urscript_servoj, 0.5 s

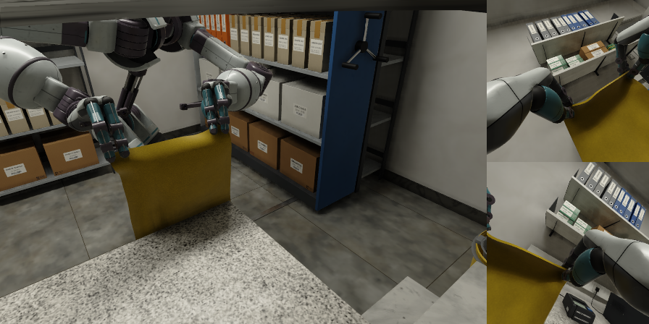R joints 99 138 -103 132 -42 -50 134, 331 -792 1073, 59 -60 -54, 38 -38 84, 0, tips 22 46 154, 31 64 155, 4 66 156. L joints 92 -17 -86 88 -27 -31 84, 488 -636 1063, 30 -83 -47, -16 44 -88, 0, tips 22 -46 155, 32 -63 155, 6 -66 156. Torso joints 408. Camera 670 -1273 1339, -17 86 -48, 98 18 -3
servoj([1.7365, 2.4111, -1.7922, 2.3092, -0.7281, -0.8805, 2.3411]) # right
rq_move(255) # right
set_thumb([0.022, 0.046, 0.154]) # right
set_index([0.031, 0.064, 0.155]) # right
set_middle([0.004, 0.066, 0.156]) # right
servoj([1.6053, -0.2898, -1.5015, 1.5396, -0.4697, -0.5448, 1.4743]) # left
rq_move(255) # left
set_thumb([0.022, -0.046, 0.155]) # left
set_index([0.032, -0.063, 0.155]) # left
set_middle([0.006, -0.066, 0.156]) # left
set_torso([0.408])

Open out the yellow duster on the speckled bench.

servoj([1.7604, 2.3127, -1.8176, 2.2221, -0.7344, -0.9022, 2.3445]) # right
set_thumb([0.025, 0.078, 0.140]) # right
set_index([0.028, 0.040, 0.145]) # right
set_middle([0.006, 0.053, 0.149]) # right
servoj([1.5733, -0.3343, -1.4853, 1.3961, -0.5630, -0.4460, 1.5385]) # left
set_thumb([0.026, -0.082, 0.140]) # left
set_index([0.028, -0.040, 0.145]) # left
set_middle([0.006, -0.052, 0.149]) # left
